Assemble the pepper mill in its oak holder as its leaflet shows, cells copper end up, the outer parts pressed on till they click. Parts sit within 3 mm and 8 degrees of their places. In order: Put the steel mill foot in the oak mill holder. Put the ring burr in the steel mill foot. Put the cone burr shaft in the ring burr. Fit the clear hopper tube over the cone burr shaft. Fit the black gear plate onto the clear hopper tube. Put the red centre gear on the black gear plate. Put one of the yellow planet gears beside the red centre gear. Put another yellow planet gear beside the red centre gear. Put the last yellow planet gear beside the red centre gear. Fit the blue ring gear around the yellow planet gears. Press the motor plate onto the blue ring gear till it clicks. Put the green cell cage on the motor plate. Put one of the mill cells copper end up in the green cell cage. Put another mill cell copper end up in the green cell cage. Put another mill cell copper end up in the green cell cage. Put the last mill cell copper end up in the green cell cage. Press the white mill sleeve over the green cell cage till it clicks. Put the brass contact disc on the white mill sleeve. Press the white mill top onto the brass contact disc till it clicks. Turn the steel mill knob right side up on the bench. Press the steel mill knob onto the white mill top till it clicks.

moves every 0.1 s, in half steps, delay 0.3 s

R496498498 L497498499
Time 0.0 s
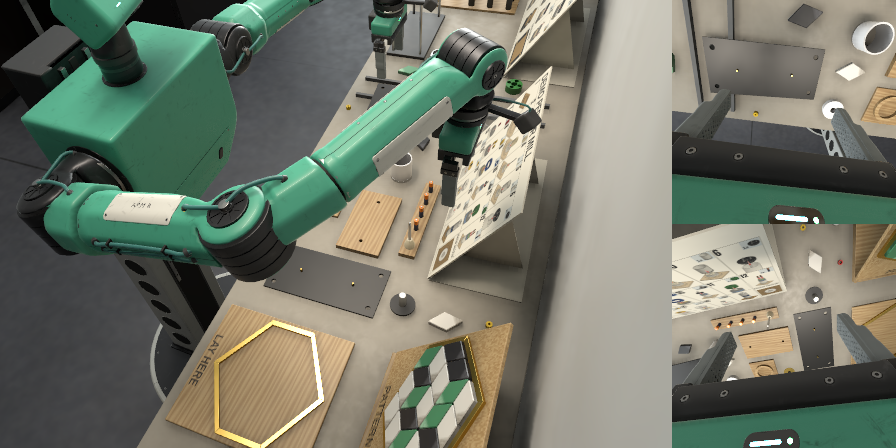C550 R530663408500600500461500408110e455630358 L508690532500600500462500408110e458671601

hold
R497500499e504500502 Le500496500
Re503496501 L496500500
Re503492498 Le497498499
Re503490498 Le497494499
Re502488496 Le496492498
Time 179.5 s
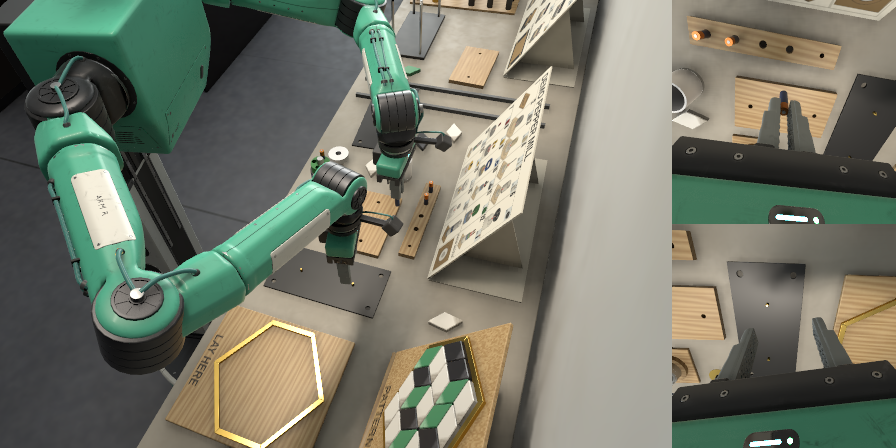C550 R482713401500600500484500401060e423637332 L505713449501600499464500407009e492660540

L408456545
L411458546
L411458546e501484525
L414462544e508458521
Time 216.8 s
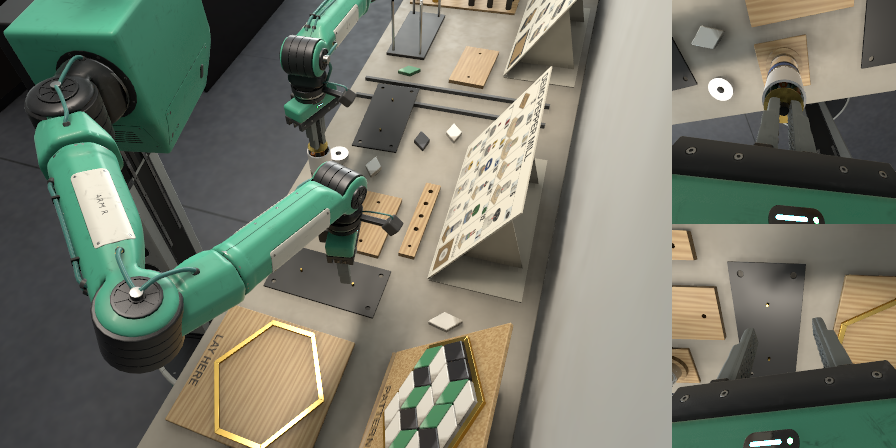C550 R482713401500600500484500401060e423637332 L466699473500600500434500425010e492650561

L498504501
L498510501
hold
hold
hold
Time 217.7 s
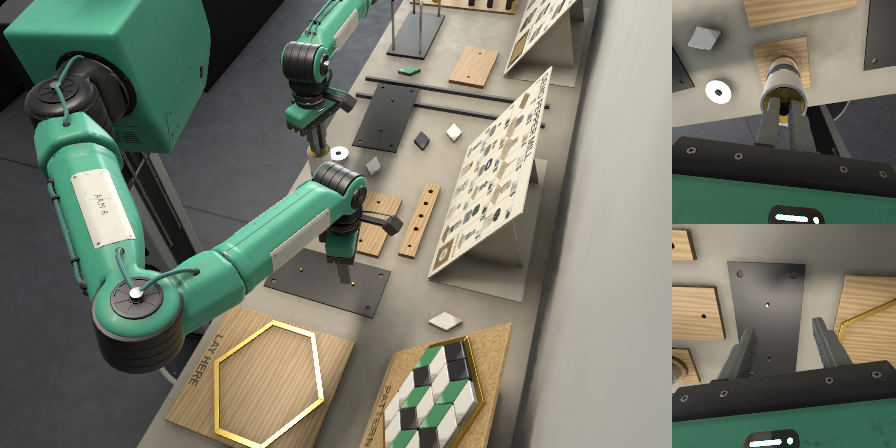C550 R482713401500600500484500401060e423637332 L466701473500600500434500425010e492652562

hold
L497500502
hold
hold
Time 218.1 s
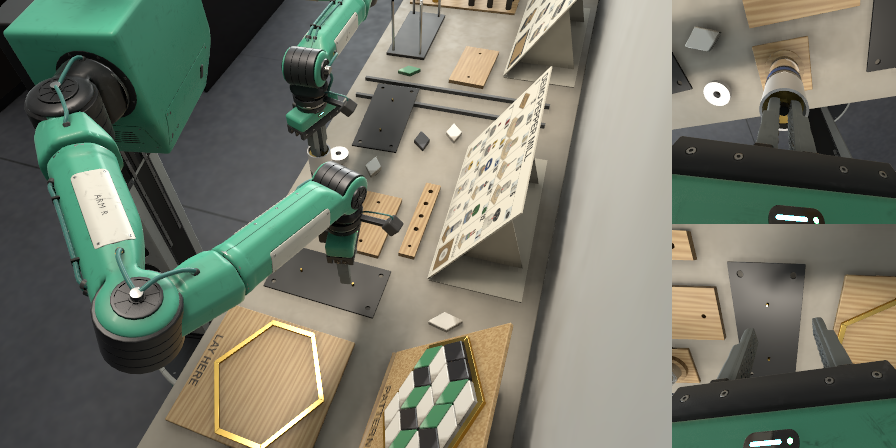C550 R482713401500600500484500401060e423637332 L466704473500600500434500425010e492653562

L498498501500500500514
L498498501500500500506
hold
hold
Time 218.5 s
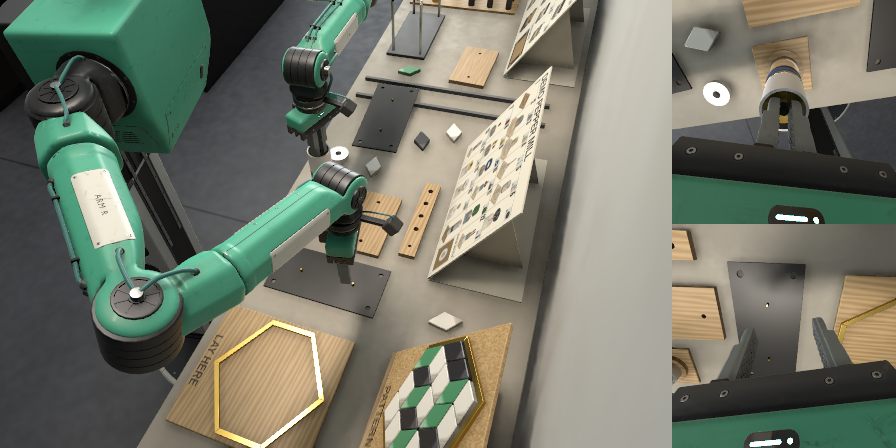C550 R482713401500600500484500401060e423637332 L466704473500600500434500425011e492653562

hold
hold
L494478506500498500500
L484462512500496500540
L458478531499488498540
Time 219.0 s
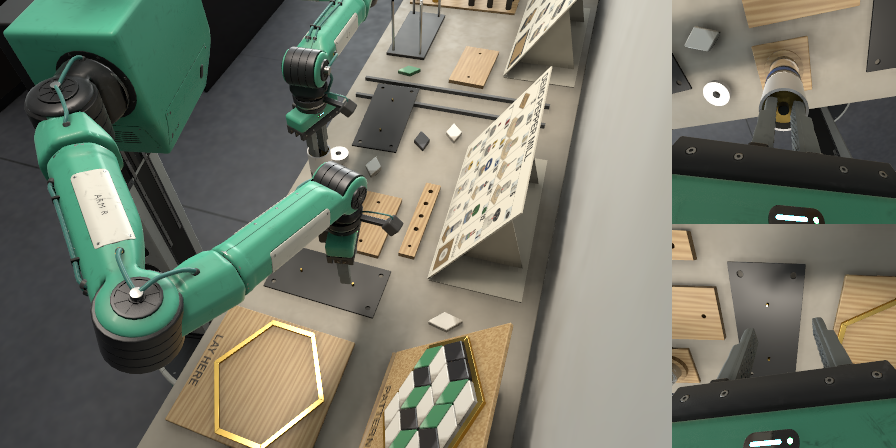C550 R482713401500600500484500401060e423637332 L466704473500600500434500425016e492653562

L433512551500480500540
L437540570500474500540e479530558
L461554578500470500540e470532580
L500564580500468500540e459528596
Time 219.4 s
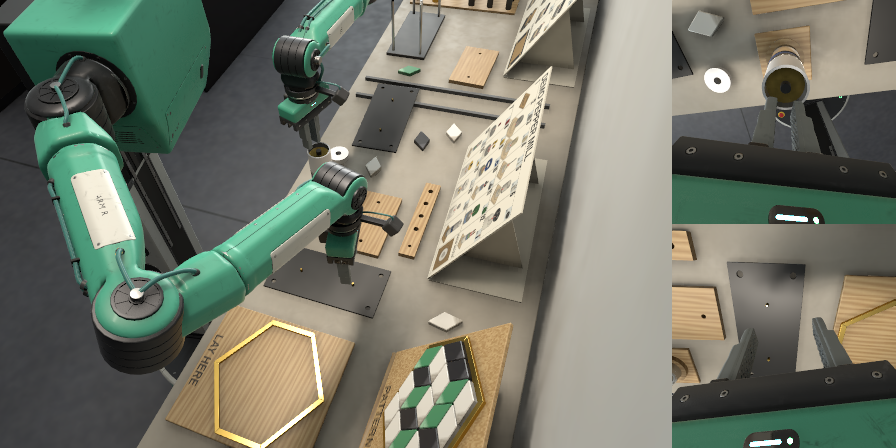C550 R482713401500600500484500401060e423637332 L460700477501600500439500421016e492652563

L535568575501468502540
L557566568500468500520
L563564564500472500500
L562562558500474500500
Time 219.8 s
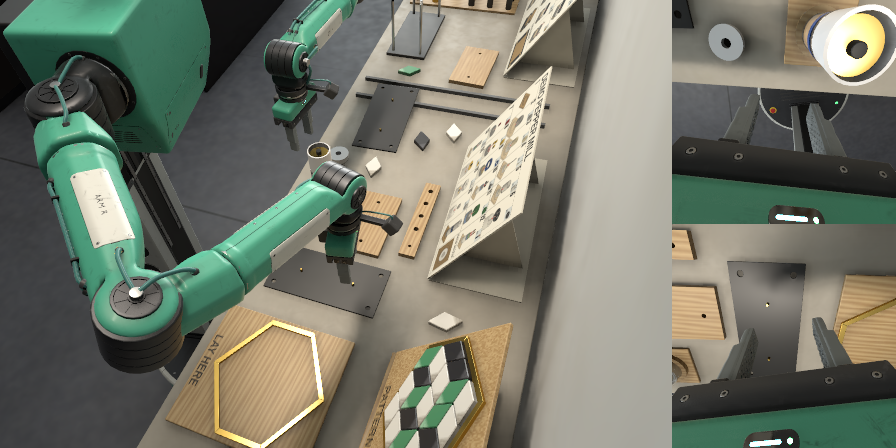C550 R482713401500600500484500401060e423637332 L456712492501600500457500410062e486658578

L553560552500476500500
L537554536499484498500
L519544519
L506526506
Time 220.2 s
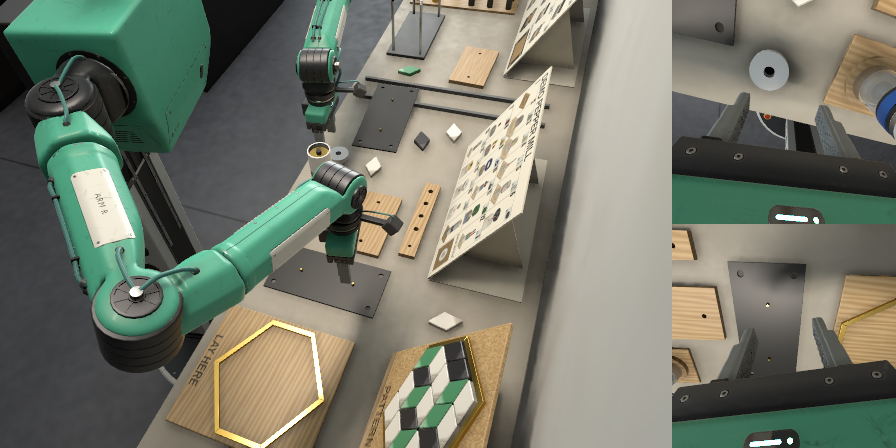C550 R482713401500600500484500401060e423637332 L469725505500600500476500403072e475661595

L501508502
hold
hold
hold
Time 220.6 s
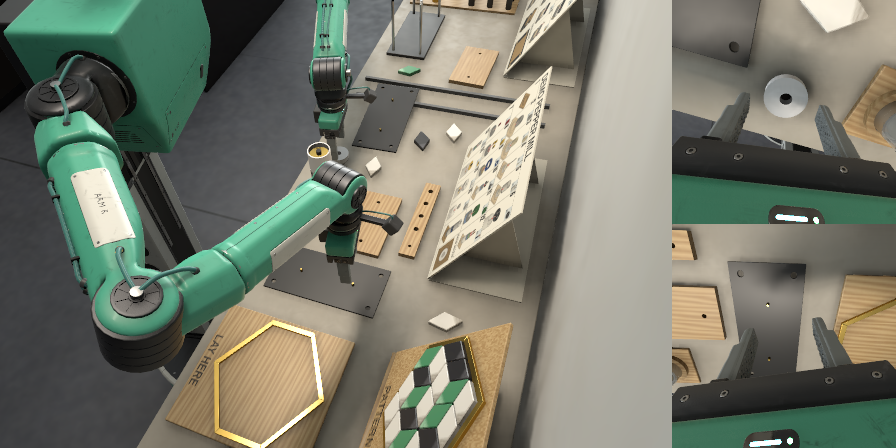C550 R482713402500600500484500401060e423637332 L473733508500600500481500402072e471663600

hold
L499498498
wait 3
L499514498e505502492
L500528496
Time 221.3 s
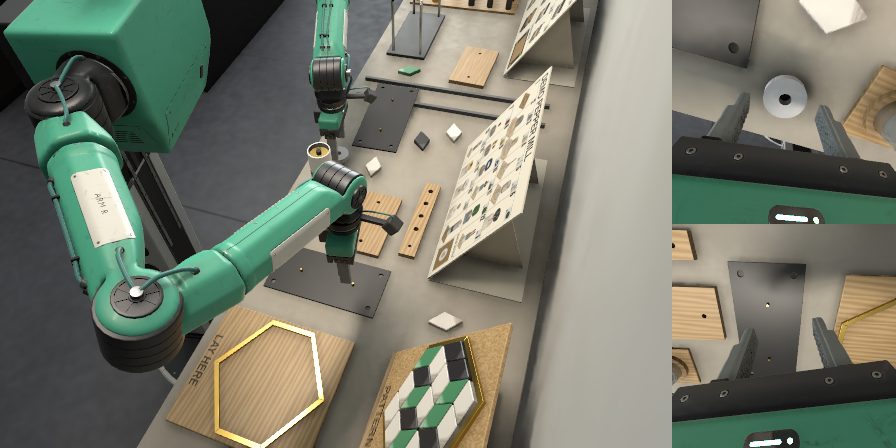C550 R482713401500600500484500401060e423637332 L473733508500600500481500402072e471663600

L500532496
L499524498
L498514501
L498504501
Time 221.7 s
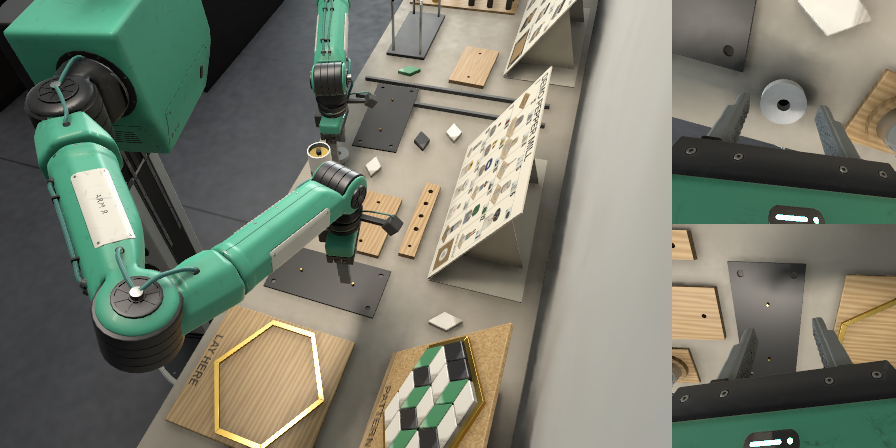C550 R482713401500600500484500401060e423637332 L473737507500600500481500402072e472664599

hold
L500498500500500500460
L498498501500500500460
L498498501500500500460
L498498501500500500460
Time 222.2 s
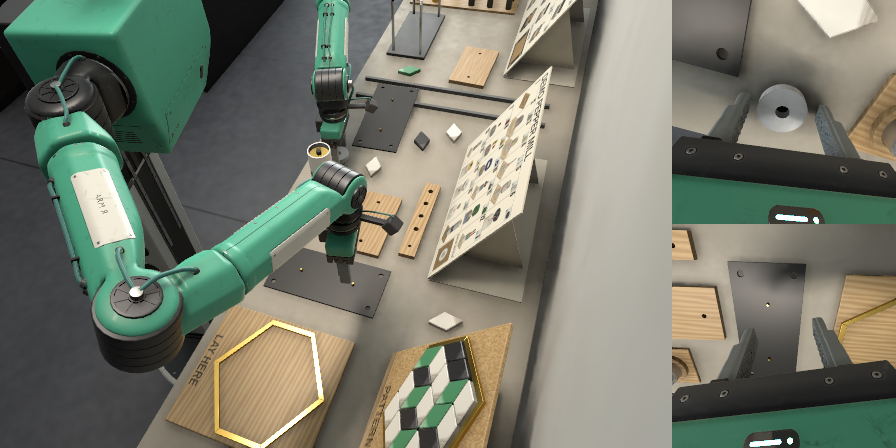C550 R482713401500600500484500401060e423637332 L473740507500600500481500402072e471666598

L498498501500500500490
L497498499500500500490
L497498499500500500490
hold
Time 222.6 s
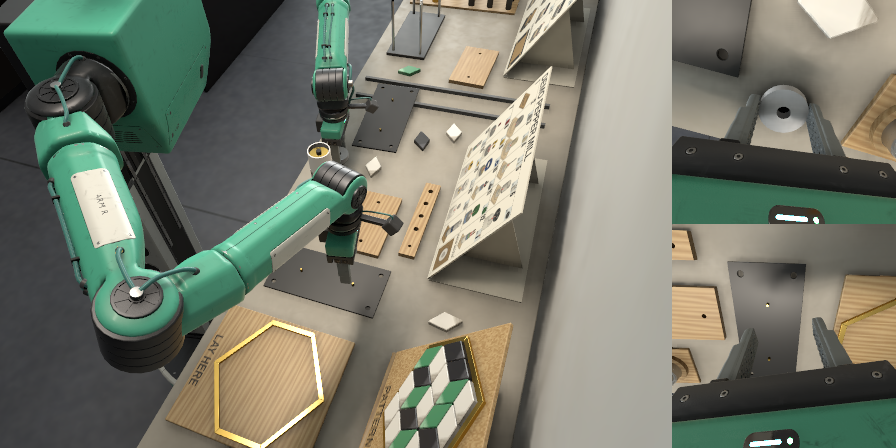C550 R482713401500600500484500401060e423637332 L474740507500600500481500402051e471666598

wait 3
L498476501
L498448501
L497422499
L494406499e515456502
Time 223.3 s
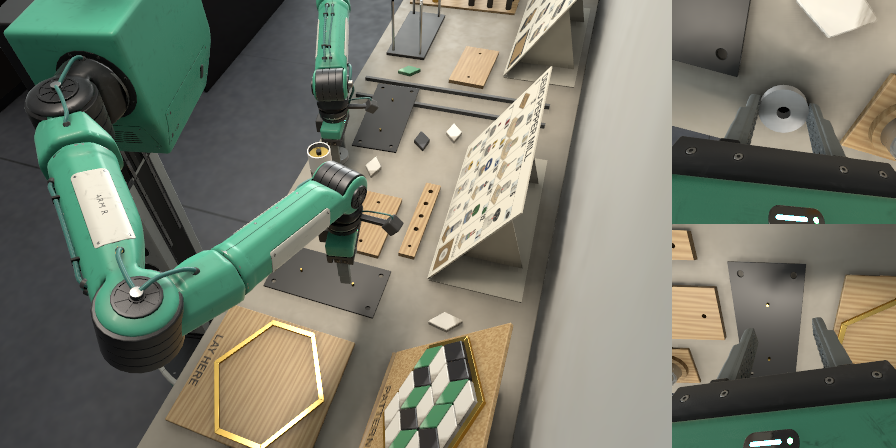C550 R482713401500600500484500401060e423637332 L473740507500600500481500402051e471666598

L496394498e519448500
L500392496e520450495
L496396482e528456480
L491402463
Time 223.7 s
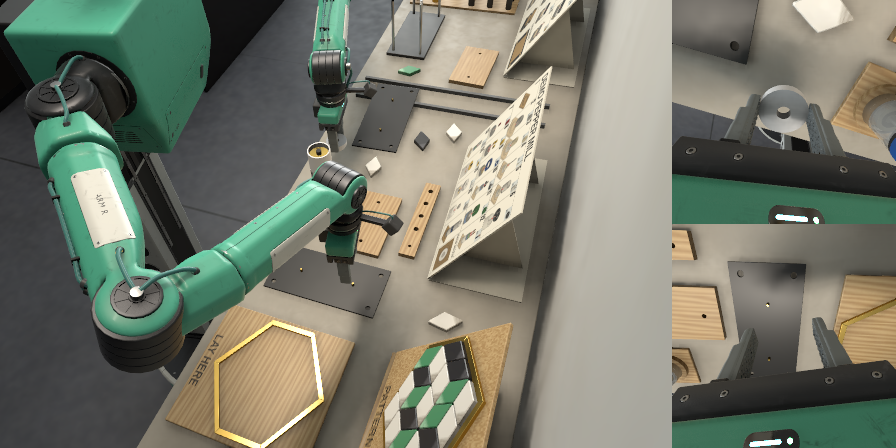C550 R482713402500600500484500401060e423637332 L473725507500600500481500402051e473660599

L483422435
L479444414
L479460402
L481468401
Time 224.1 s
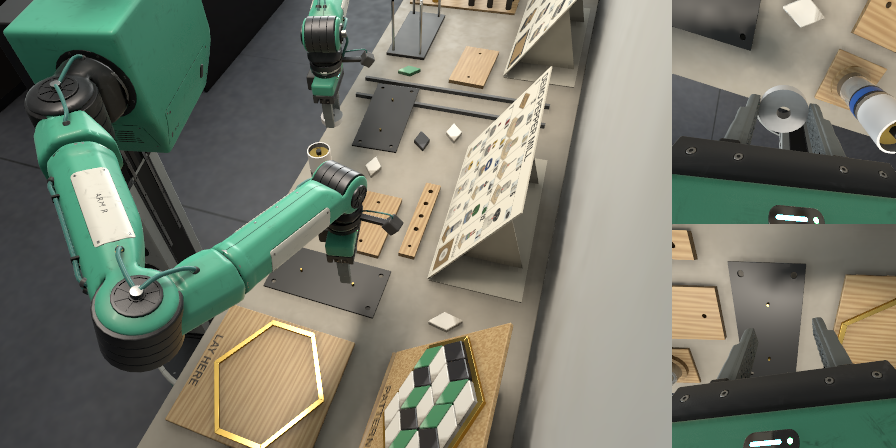C550 R482712402500600500484500401060e423637332 L473704503500600500481500402051e479650596

L480488411
L481504427e522504418
L486518455
L493524481
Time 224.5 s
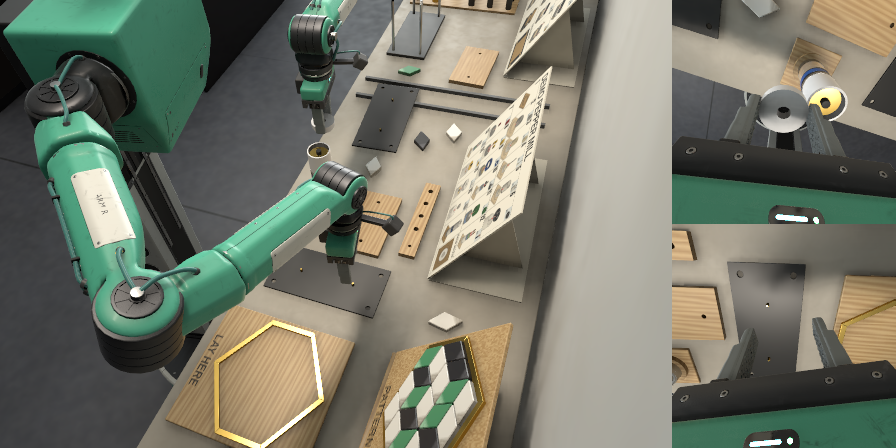C550 R482713401500600500484500401060e423637332 L469694484500600500481500402051e490649574

L496518498
hold
hold
L498498501
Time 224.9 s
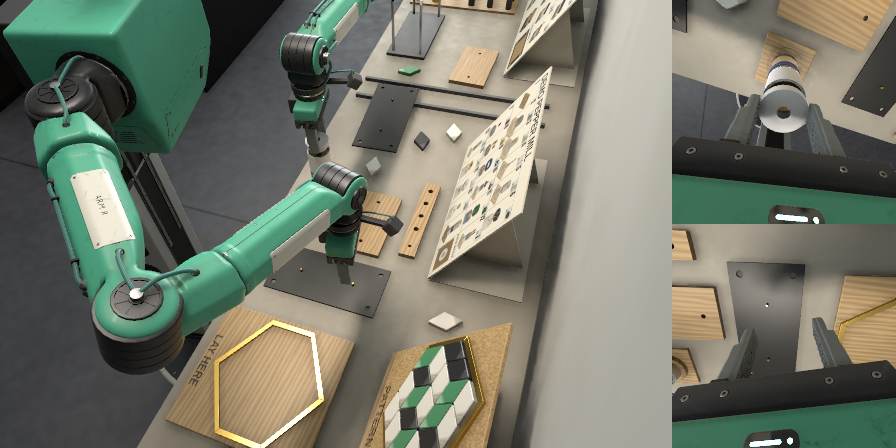C550 R482713401500600500484500401060e423637332 L466697473500600500481500402051e492650562

L498500501
L499506503
L499512503
L499510503
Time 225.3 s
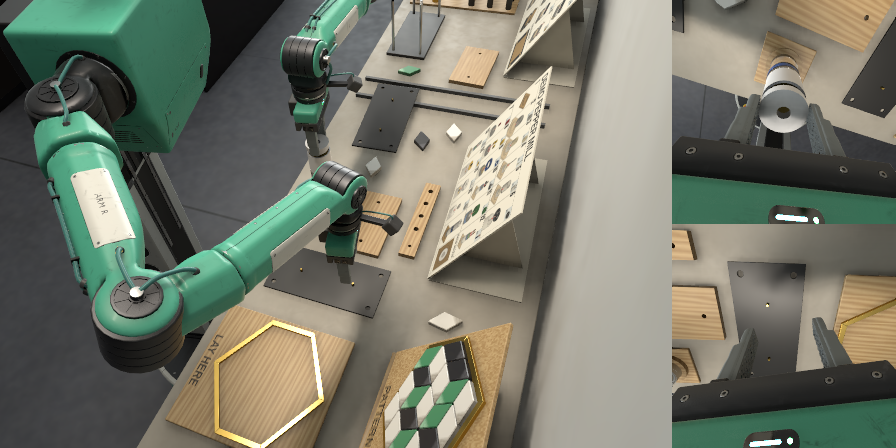C550 R482713401500600500484500401060e423637332 L466698473500600500481500402051e492651562

hold
hold
hold
hold
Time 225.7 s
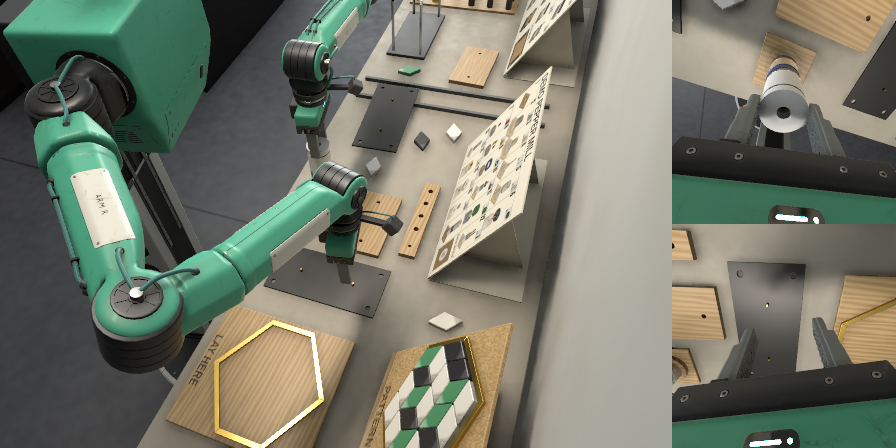C550 R482713401500600500484500401060e423637332 L466700473500600500481500402051e492652562

hold
hold
L499498503
hold
hold
L498502504
L498506504
L498506504
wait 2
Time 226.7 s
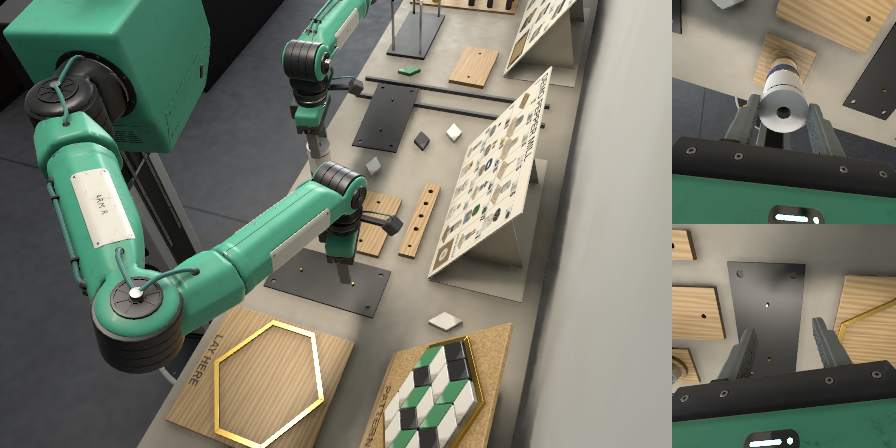C550 R482713401500600500484500401060e423637332 L467700473500600500481500402051e492652562

hold
L499498503
hold
L499496503
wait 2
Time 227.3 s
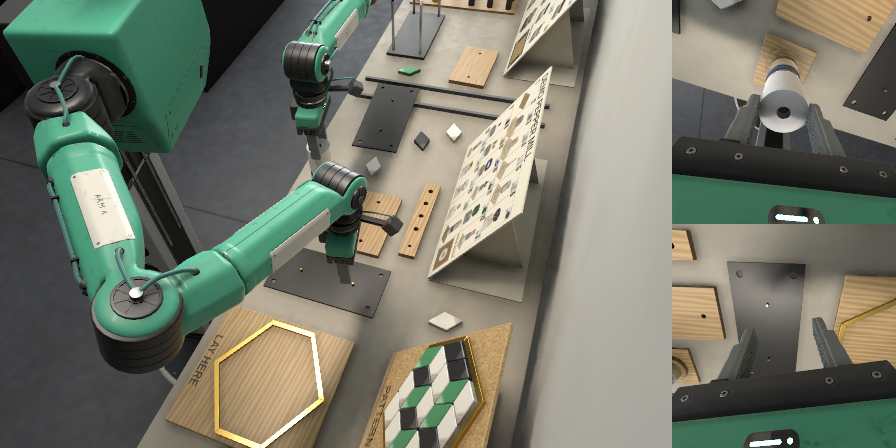C550 R482713401500600500484500401060e423637332 L466701473500600500481499402051e492653562

hold
L498498504502500499514
L498500504502500499510
hold
hold
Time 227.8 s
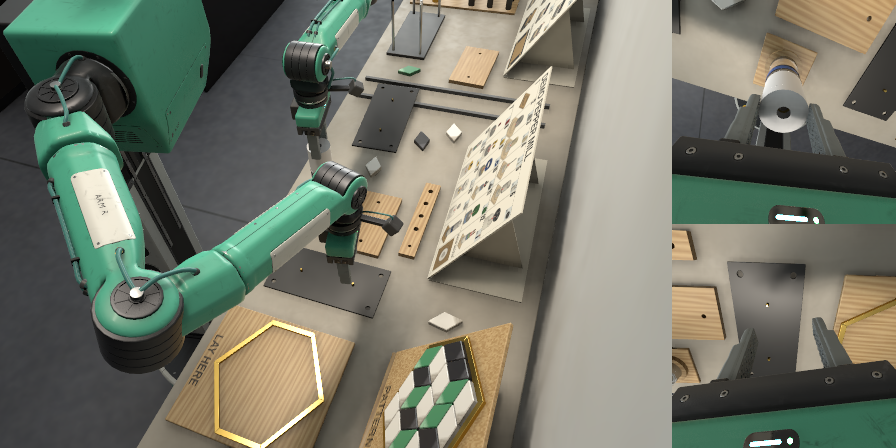C550 R482713401500600500484500401060e423637332 L467701473500600500481500402051e492653562

L498498501
hold
hold
hold
R518502491497508495500 L499478503
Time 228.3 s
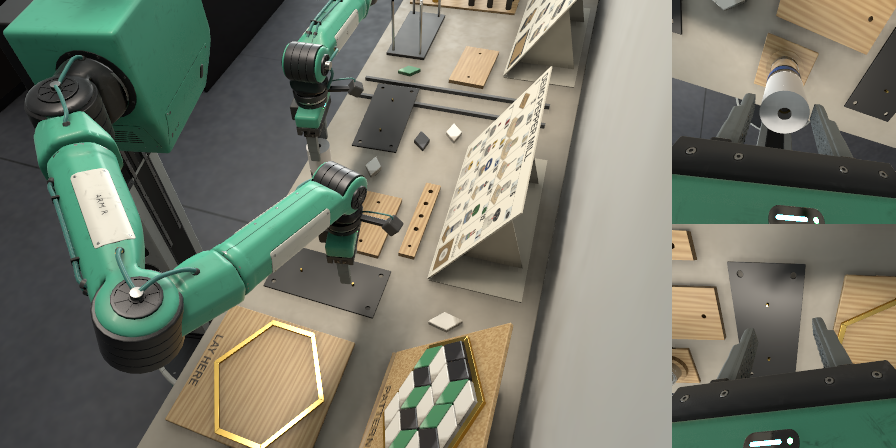C550 R482713401500600500484500401060e423637332 L467701473500600500481500402061e492652562

R540508477494518490482 L501456509
R558514464489526486500 L508452535
R566516459488530484500 L515462566
R573516459487532482500 L522478592500498500500
R576512460488532481500 L525494605
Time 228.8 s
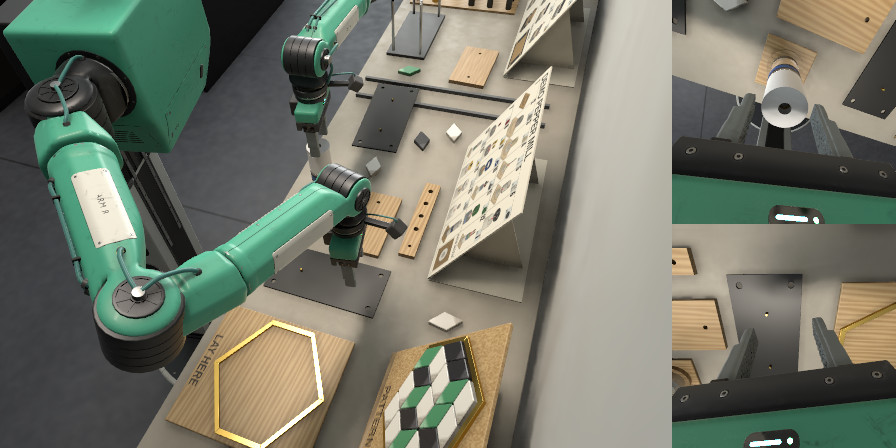C550 R486714399503600498478499402058e424637332 L467697473500600500481500402061e492650562

R577514457488532481500 L524504607500498500500
R575516453487534480500 L526506606500498500500e443486616
R574518452486534481500 L526508606500498500500
R574516452487532482500e540508530 L527508604500498500500
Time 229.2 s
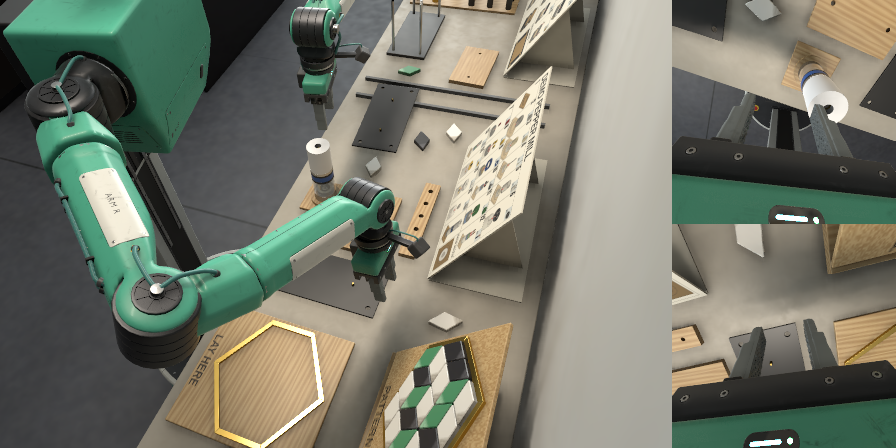C550 R501717390513598488457494410042e428639335 L472692490500600500482500402061e487646581

R574514452487532482500 L526506602
R575512451486532481500 L526502599500498500500
R572516453487532480500 L521502586
R569518455487532480500 L517500569502498499500
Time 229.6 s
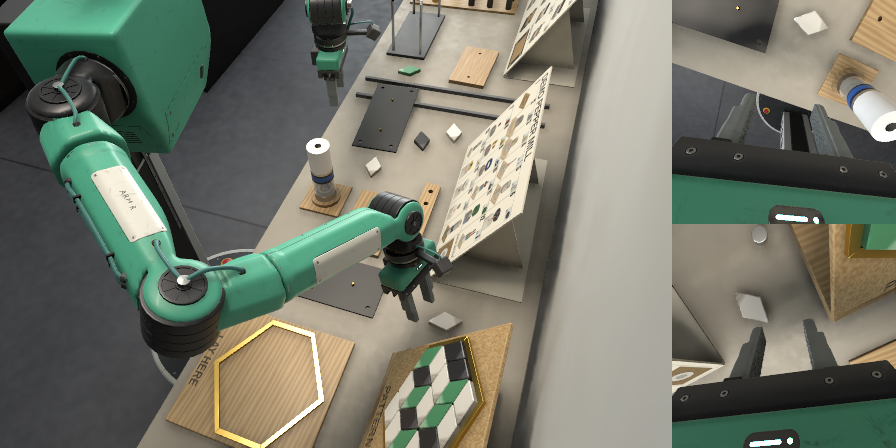C550 R516721380520595475436494424042e434642339 L477694512500600500483500401061e474644605

R558520461488530481500 L508500540
R548522468489526486500
R536528478494516490500
R522532486
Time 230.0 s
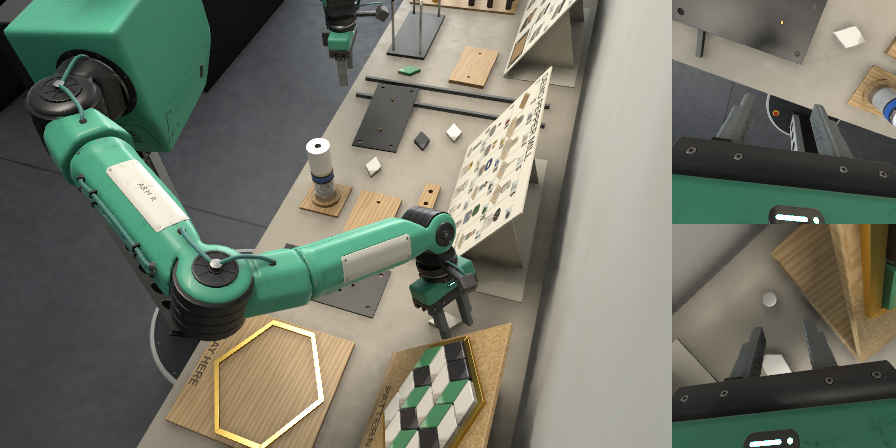C550 R532725370525589461419497441042e442645346 L482694530500600499484499401061e459641620

R509522492
hold
hold
hold
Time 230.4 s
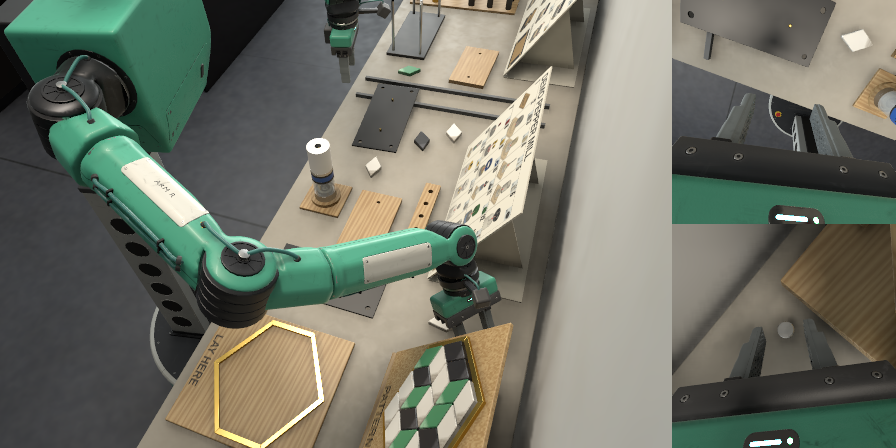C550 R540731365525585454412500452042e447649353 L483695532500600500484500401061e458641621

hold
hold
L499498498
L498498497
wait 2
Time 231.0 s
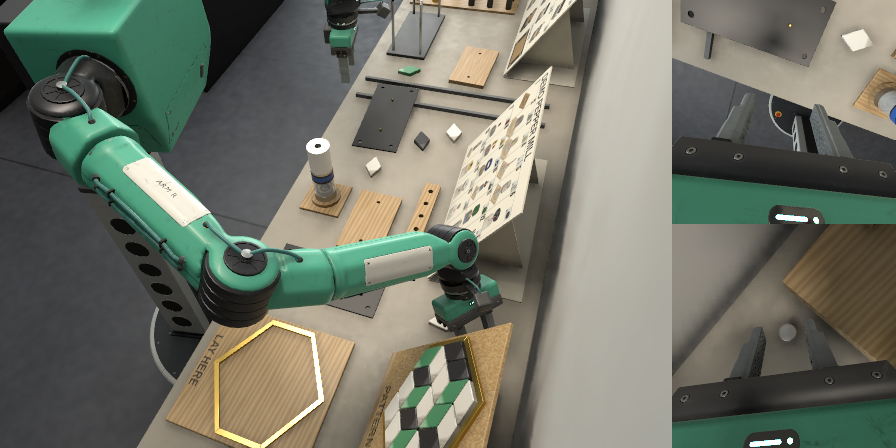C550 R541732364526585454412500452042e448650353 L483694532500600500484500401061e458641621

hold
R496512500
R494526501
R494530501
R497522499
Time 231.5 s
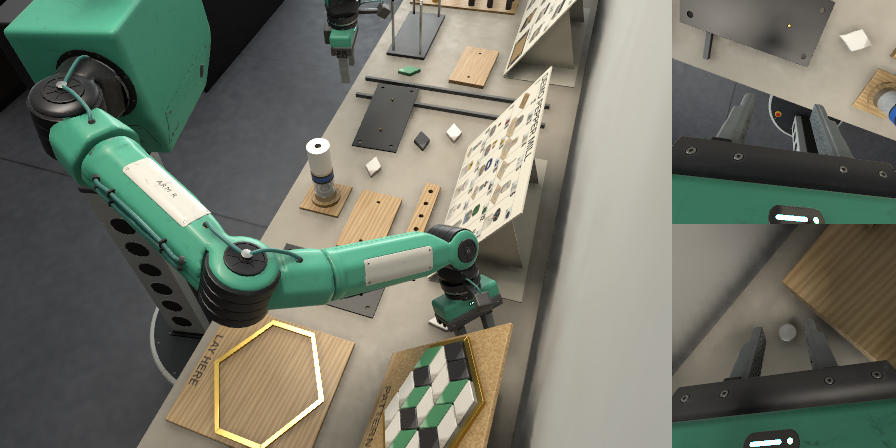C550 R541732364526585454413500452042e448650353 L483694531500600500484500401061e458641621

R497512499
hold
hold
R497498499500500500460
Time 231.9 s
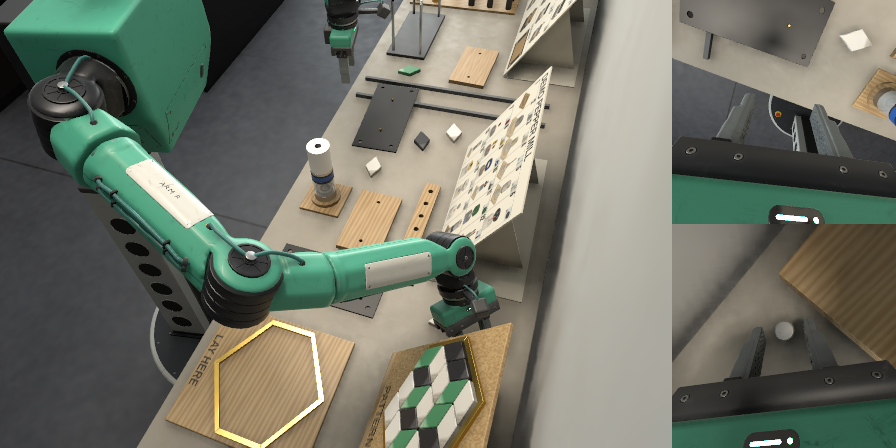C550 R540738365526585454412500452042e448653354 L483694531500600500484500401061e458641621

R497498499500500500460
R497498499500500500463
hold
hold
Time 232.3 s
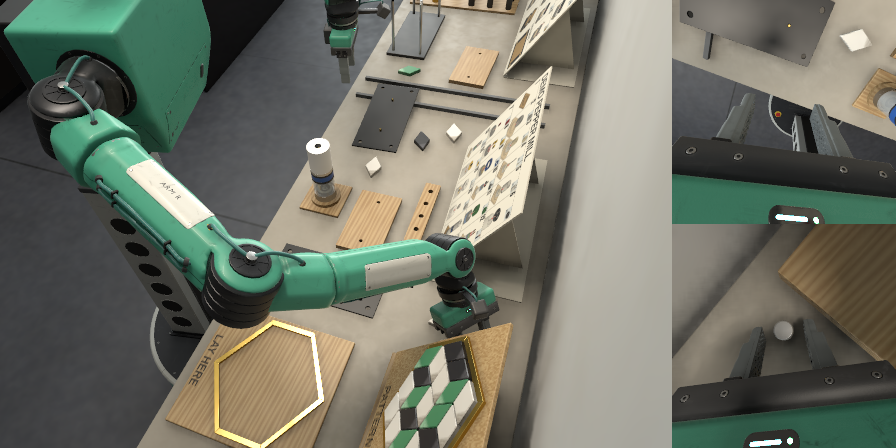C550 R540738365526585454412500452037e448653354 L483694531500600500484500401061e458641621

hold
hold
hold
hold
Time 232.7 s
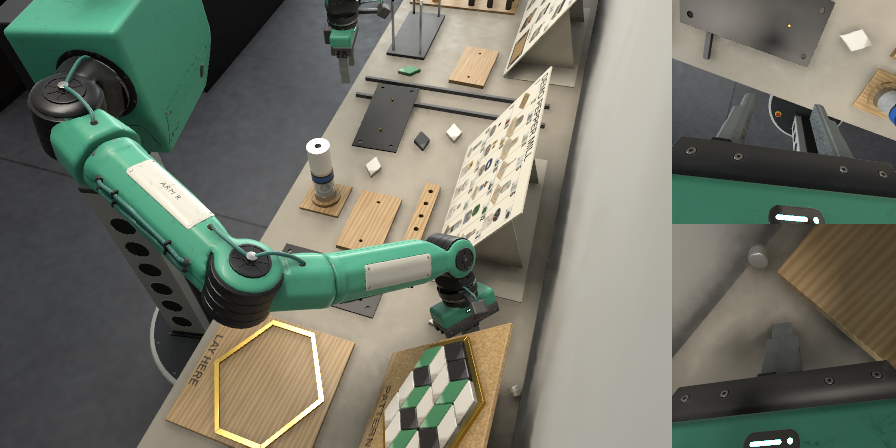C550 R540738364526585454412500452000e448653354 L483694531500600500484500401061e458641621

hold
hold
R510488496496496498536
R521478492492492495500
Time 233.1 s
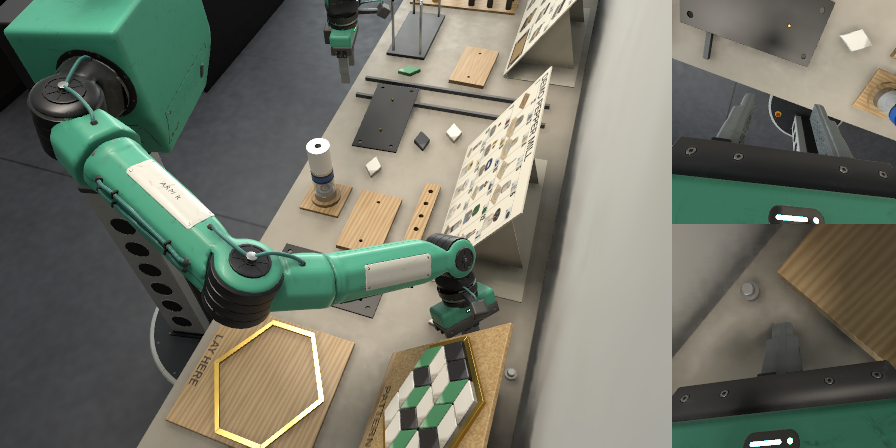C550 R540738364526585454412500452000e448653354 L483694531500600500484500401061e458641621

R526476489491490494500
R527482486491488494500
R530488484491488494500
R532494483491490494500
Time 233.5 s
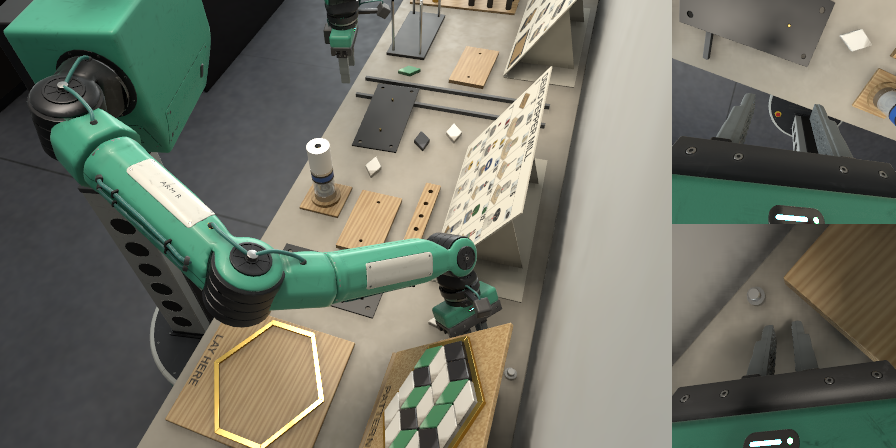C550 R542736364528583452414500449029e449652355 L483694531500600500484500401061e458641621

R527496483492490495500
R522498486493492497500
R514496492
R503498498498498497500
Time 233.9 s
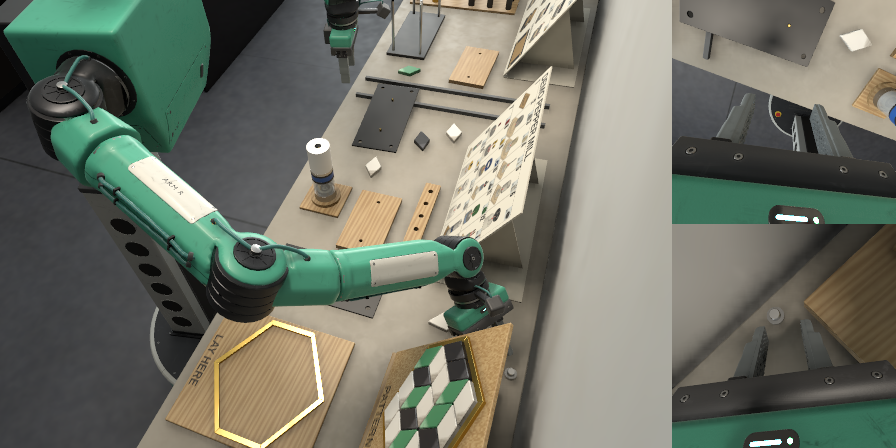C550 R549734360535579450418500443036e450652356 L483694531500600500484500401061e458641621

hold
hold
hold
hold
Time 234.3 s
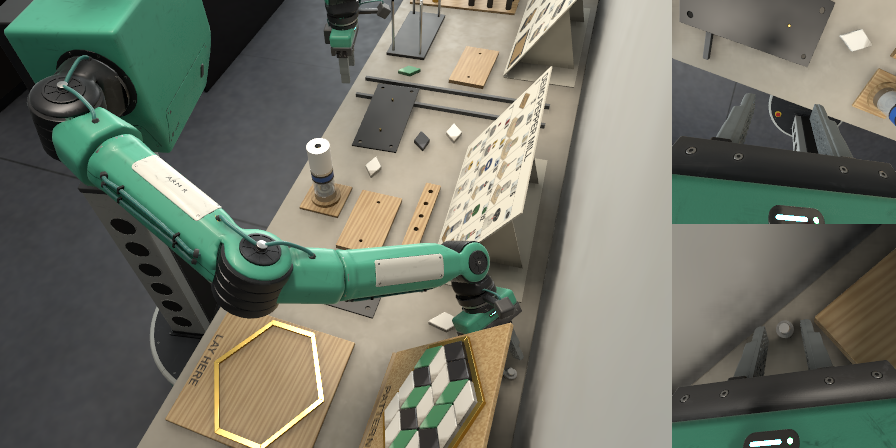C550 R552734358539577449420500440036e451652358 L483694531500600500484500401061e458641621

R501506497
R503512493
R504516491
R505514490
R505516492
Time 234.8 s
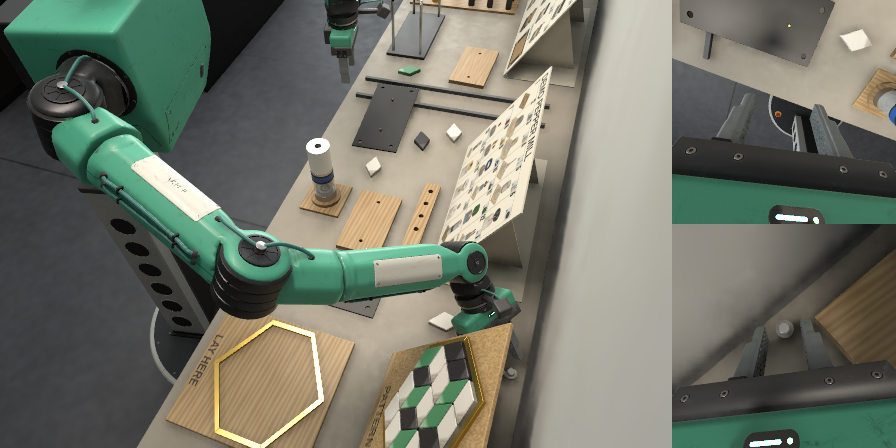C550 R552735358539576449420500439036e451652358 L483694531500600500484500401061e458641621

R503514493
R501510494
R500506496
hold
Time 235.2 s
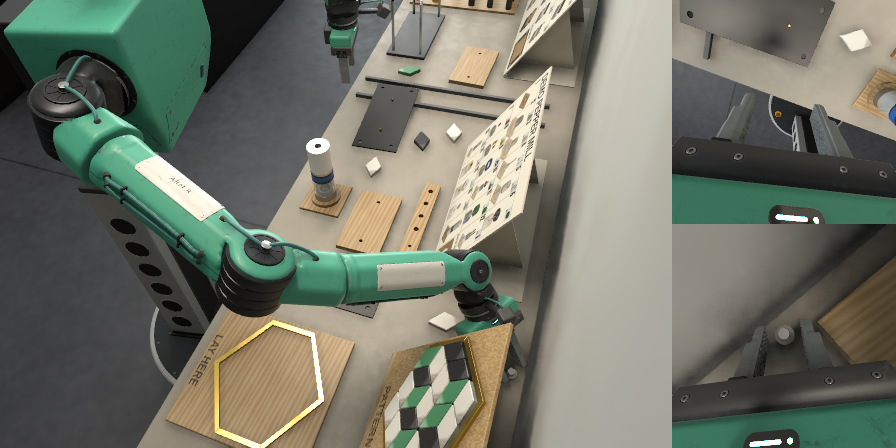C550 R554738356539576449420500439036e452655360 L483694531500600500484500401061e458641621

hold
hold
hold
hold
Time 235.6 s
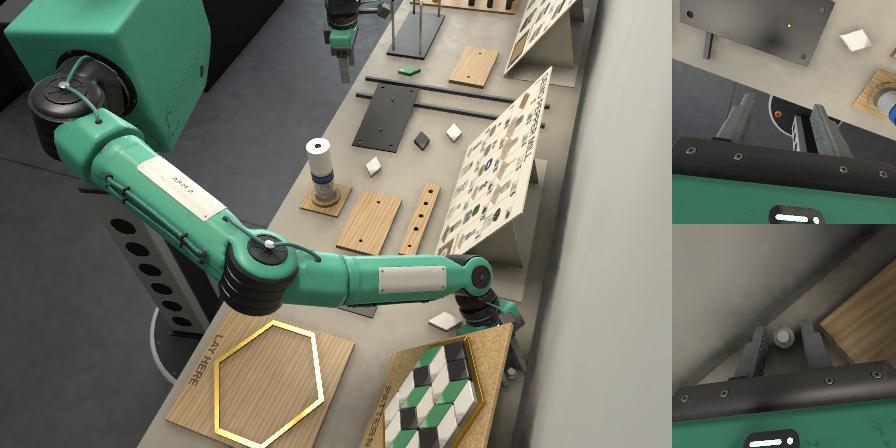C550 R554740356539576449420500439036e452656361 L483694531500600500484500401061e458641621

hold
R497496499
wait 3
R501500497
R502500496
R501500497
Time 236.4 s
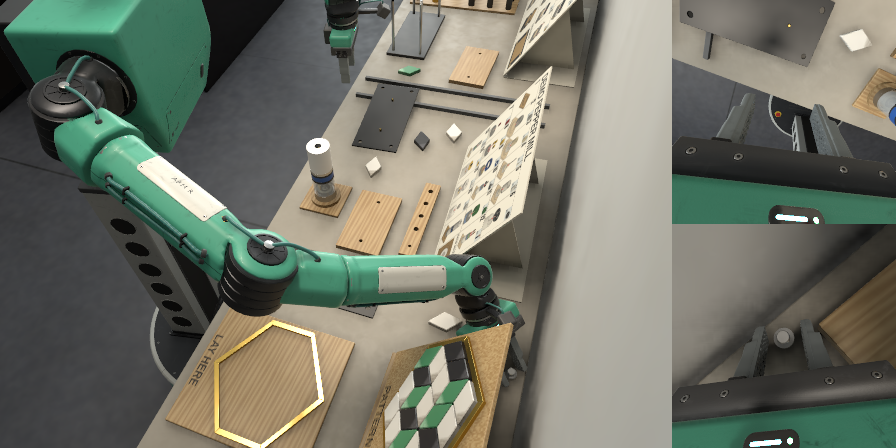C550 R554740356539576449420500439036e452656361 L483694531500600500484500401061e458641621

hold
hold
R497498499500500500493
hold
hold
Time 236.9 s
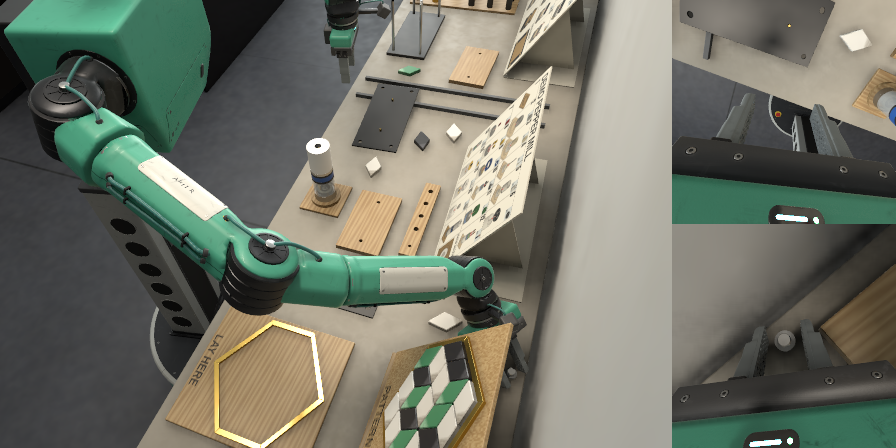C550 R555740355539576449420500439036e453656361 L483694531500600500484500401061e458641621

R500496500500500500493
hold
R497496499500500500493
hold
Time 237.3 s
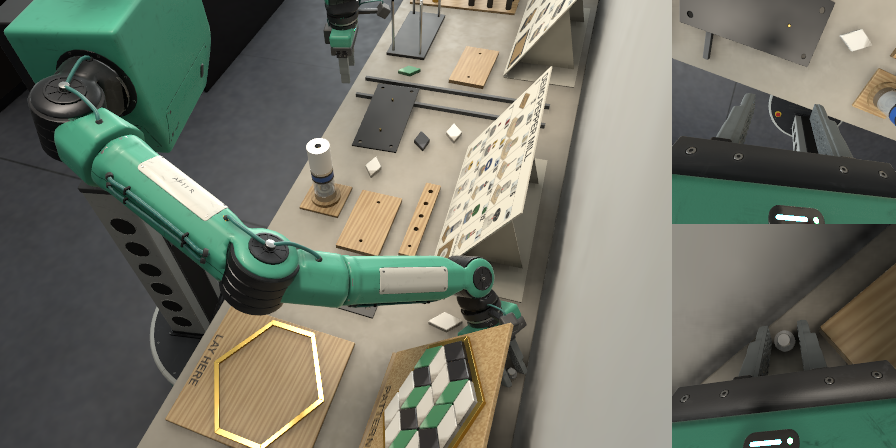C550 R555740355539576449420500439029e453656361 L483694531500600500484500401061e458641621

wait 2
R497498499500500500493
R497498499500500500504
hold
R498498501
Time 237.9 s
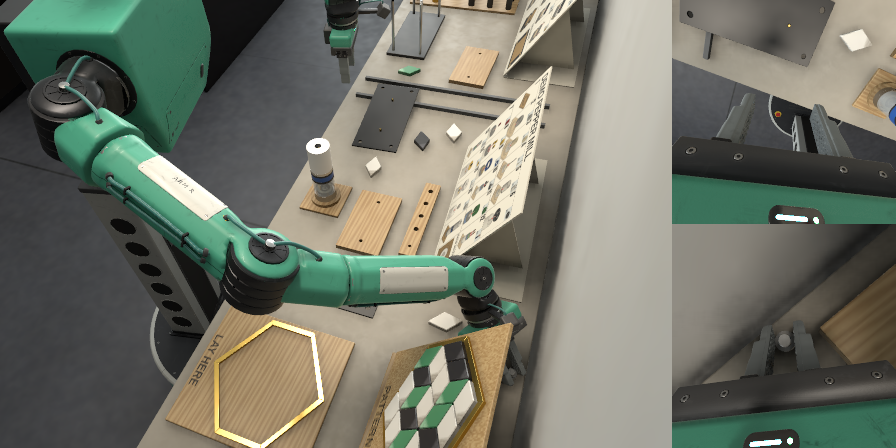C550 R555740355539577449420500439021e453656361 L483694531500600500484500401061e458641621

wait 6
R487486513
R475474528
R461464543
R451466554503498501500
R440472559510494508500
